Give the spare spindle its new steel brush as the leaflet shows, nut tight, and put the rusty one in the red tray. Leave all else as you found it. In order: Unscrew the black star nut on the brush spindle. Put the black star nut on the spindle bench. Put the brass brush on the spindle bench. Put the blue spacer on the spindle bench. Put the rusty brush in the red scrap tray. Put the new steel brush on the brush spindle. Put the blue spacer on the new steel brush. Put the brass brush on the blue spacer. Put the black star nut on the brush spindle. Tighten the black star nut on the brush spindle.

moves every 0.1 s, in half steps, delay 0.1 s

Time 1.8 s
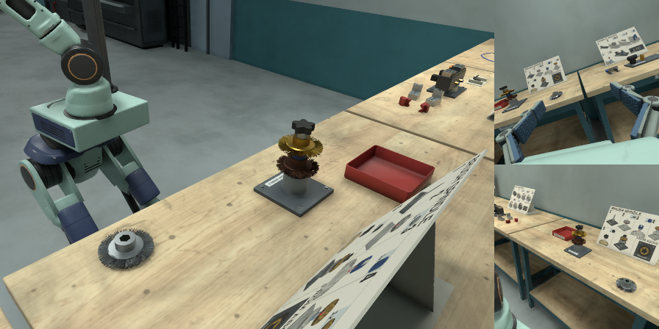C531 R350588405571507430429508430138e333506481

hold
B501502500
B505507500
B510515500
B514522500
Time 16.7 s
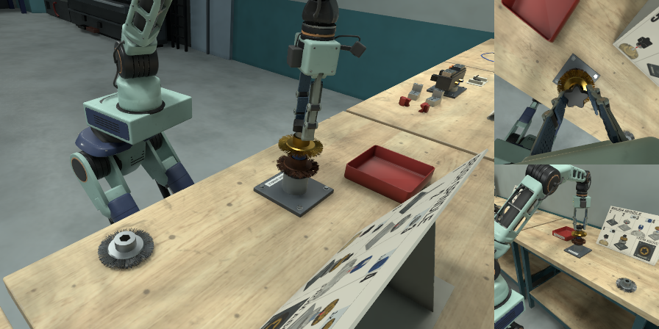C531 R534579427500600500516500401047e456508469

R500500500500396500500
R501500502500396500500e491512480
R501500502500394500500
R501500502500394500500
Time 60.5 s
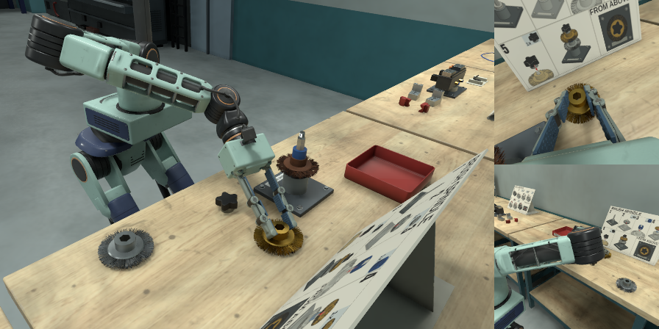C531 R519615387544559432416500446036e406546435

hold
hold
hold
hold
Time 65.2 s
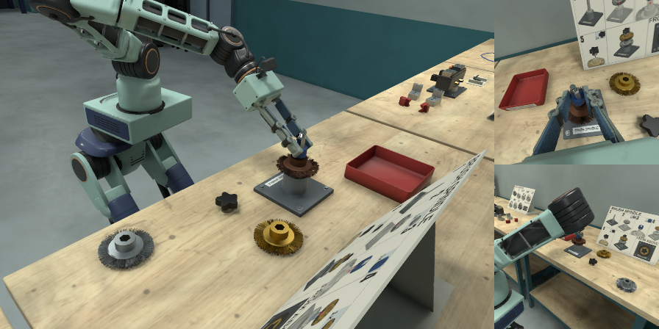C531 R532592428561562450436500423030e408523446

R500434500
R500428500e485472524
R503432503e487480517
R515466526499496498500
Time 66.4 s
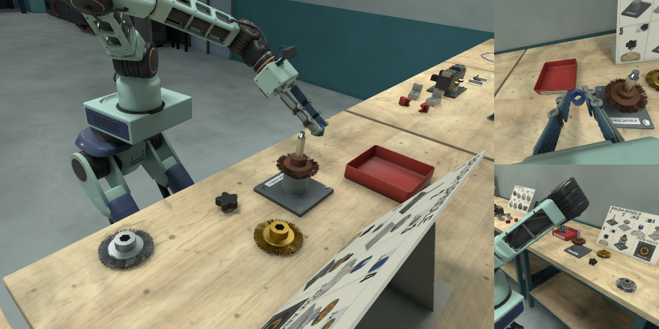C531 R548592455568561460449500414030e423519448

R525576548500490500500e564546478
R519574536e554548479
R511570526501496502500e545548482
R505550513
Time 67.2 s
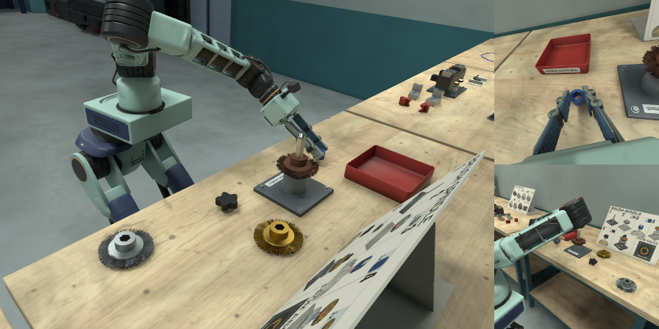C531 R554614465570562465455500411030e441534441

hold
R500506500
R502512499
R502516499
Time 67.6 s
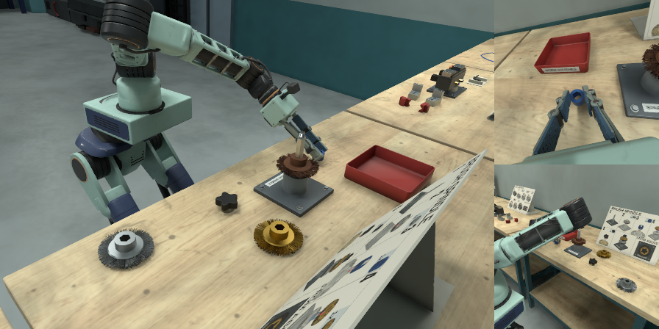C531 R553615465570562465455500411030e441534441

R500514500
R498512501
R500510500
hold
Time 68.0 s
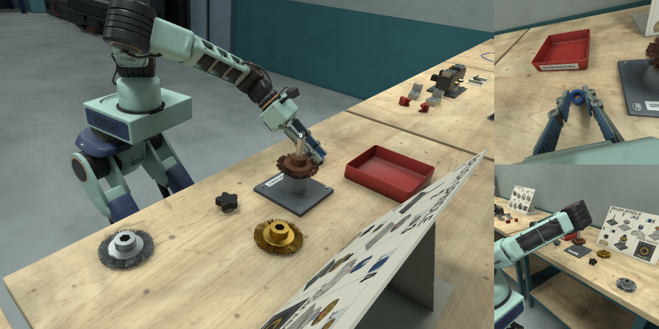C531 R553618465570562465455500411030e443536441

hold
R500504500500500500528
hold
hold
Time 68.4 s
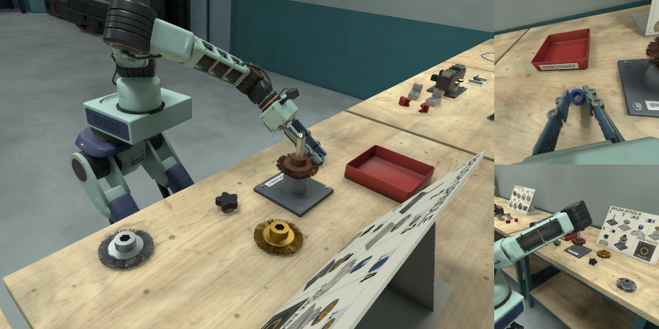C531 R553618465570561465455500411037e443537440

hold
hold
hold
R498492501
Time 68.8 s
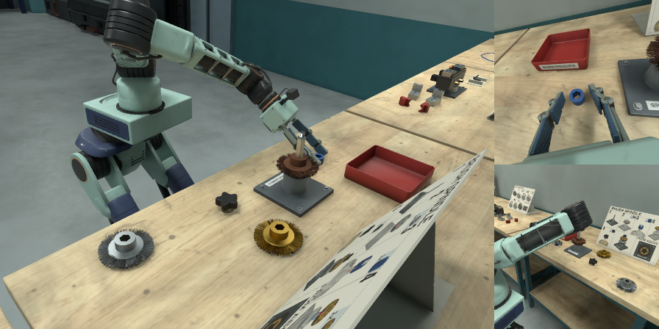C531 R553618465570561465455500411058e443537440

R496480501
R490458501e477472508
R481434500500502500500e460454514
R463420496500504500506e442440522
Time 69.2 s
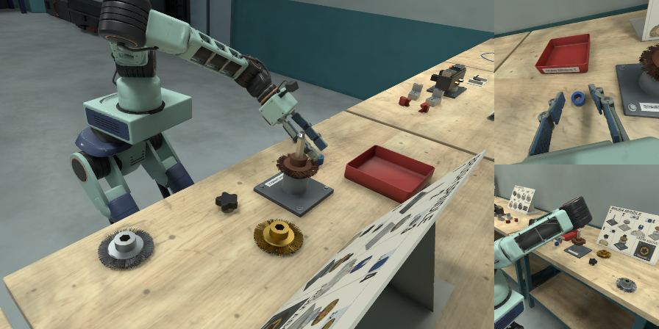C531 R552612465570561464455500411058e440533441

R444422490499506498500e420438526
R426436477499510498500e407450524
R416458459499514498500e399470520
R423474438499516496500e401488515
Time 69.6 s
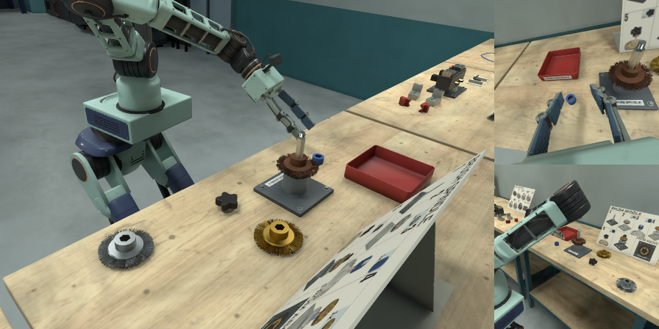C531 R538596462569561460450500414064e424521447

R443478416497516497500e415500510
R465480406497514499500e435504508
R479482408499514498500e455504505
R488486424499512498500e473504503
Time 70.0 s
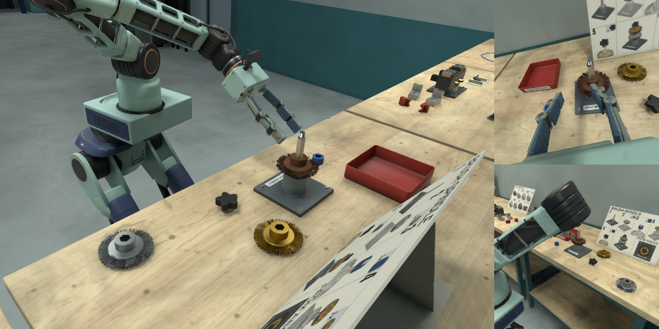C531 R526591444565559452441500420064e404520450

R494490447497508499500e488504502
R498494471
hold
R499500498500502500500
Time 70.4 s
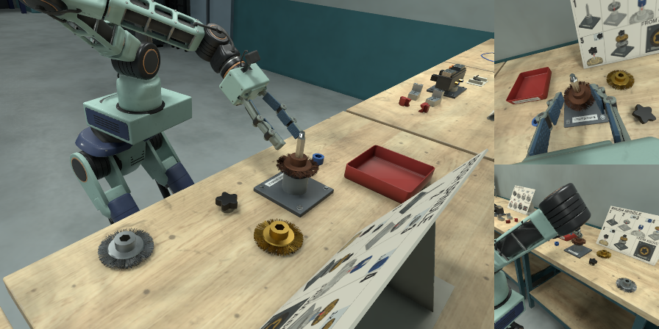C531 R525589434563558449437500422064e400521450

hold
hold
hold
R505504496
R512510492
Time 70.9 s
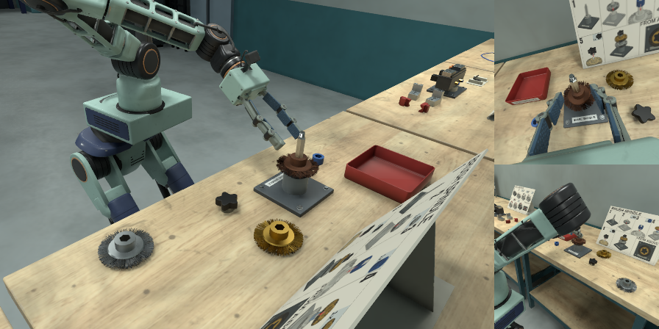C531 R525589434563558448436500423064e400521450

R520518485
R523524481
R522526484
R518524485
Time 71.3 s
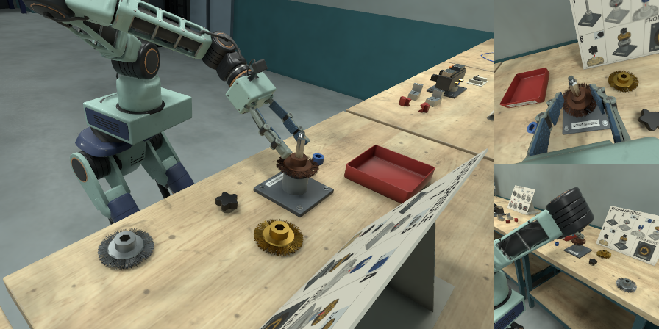C531 R530594430563558448436500423064e405523447

R513518489
R508512493500500500460
R503508497500500500460
R500504500500500500460
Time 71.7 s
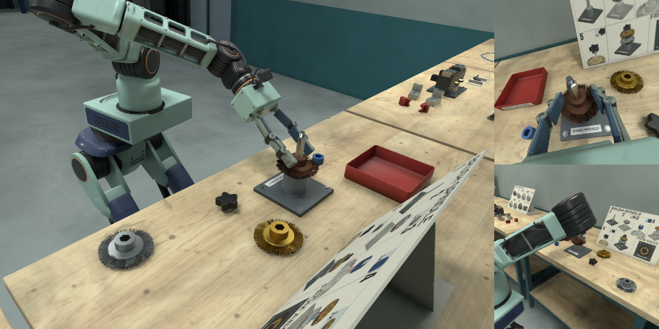C531 R532597428563558448436500423060e408526444

R498502501500500500460
R500500500500500500460
R500500500500500500490
R500500500500500500490e499508496
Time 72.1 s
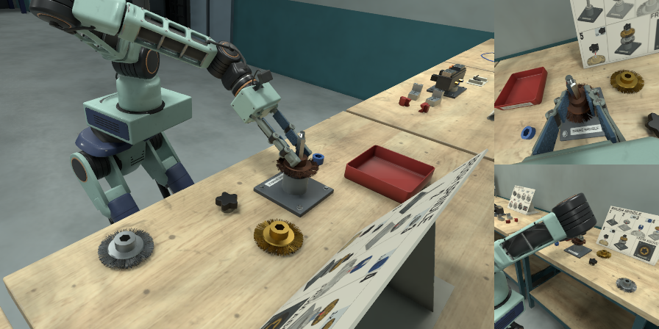C531 R532598428563558448436500423037e409526444

R500500500500500500490e498508494
Re499502498
hold
hold
hold
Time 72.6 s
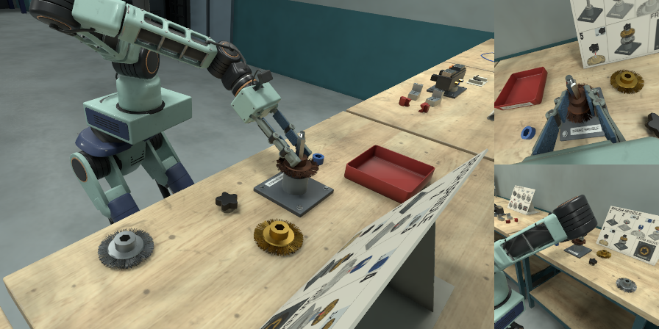C531 R532598428563558448436500423036e408527444

R500488500
R500472500
R500450500
R500432500e483464529
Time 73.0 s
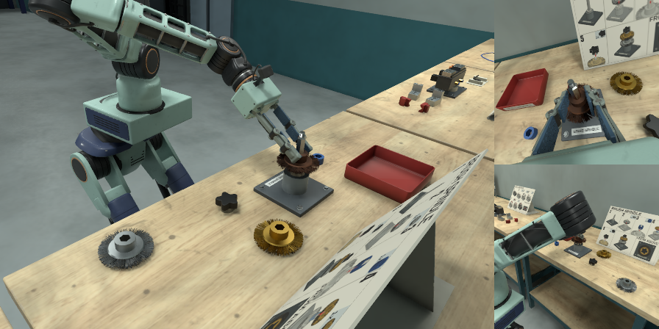C531 R532594428563558448436500423036e408525445

R498424501
R498424501
R500424500e484470529
R504430501
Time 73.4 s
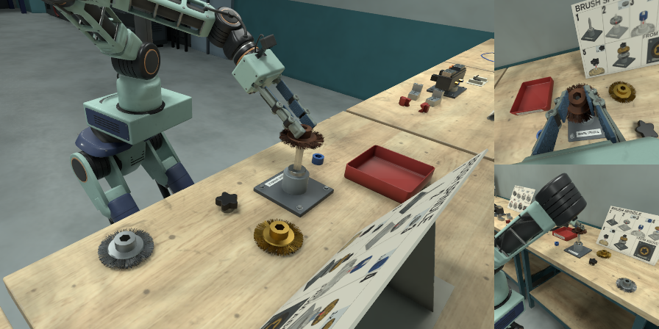C531 R532577428563559449436500423037e404516453

R532458508497496499500
R564488520497492499500
R584512528499490498500e573510479
R591524530499488498500e581522472
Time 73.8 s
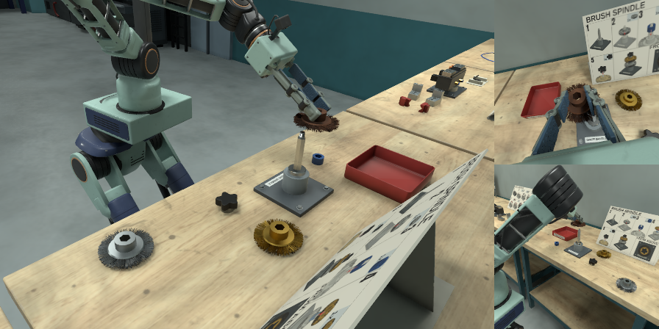C531 R542571431565558451439500420036e409513455

R591532530499486498500e582526474
R591534530500486500500e581528478
R591536530500486500500e583534482
R589536531499488498500e580538485
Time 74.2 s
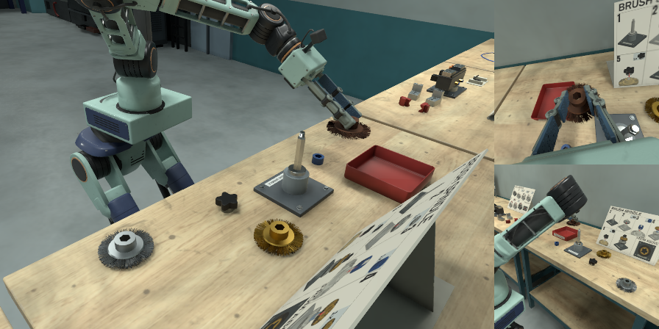C531 R562578437569558457447499415037e428518449

R589538531499488498500e581542489
R587540531502488499500e578544492
R586546529502486499500e576548495
R581552527499488498500e573550498
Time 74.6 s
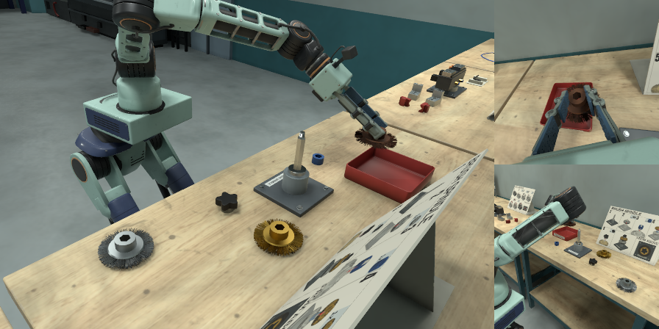C531 R582586443573559464455500410037e446527447

R565556522499490498500e561550500
R549558519499492498500e548548498
R529546511
R512530504
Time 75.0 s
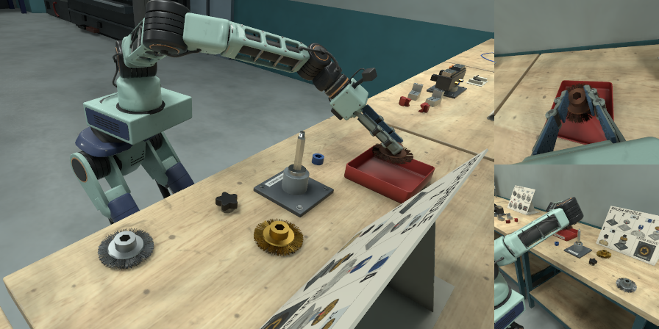C531 R595599448575558469461500408036e460537447

R501514502
hold
hold
hold
R500512500
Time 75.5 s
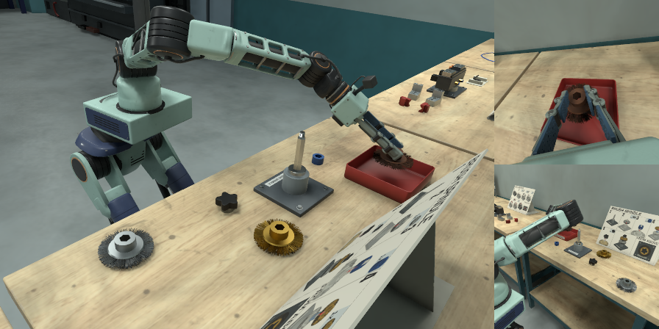C531 R596602448575558469462500408036e462540446

R500526500
R500540500e506528492
R498546501e505534490
R498540501
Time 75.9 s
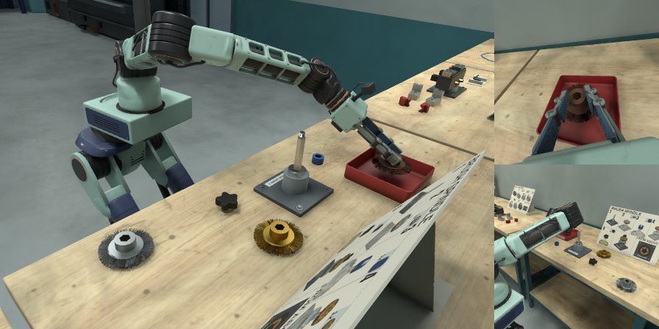C531 R596606448576558469462500408036e463543446

R499528503
R499516503
R500508500
R500506500
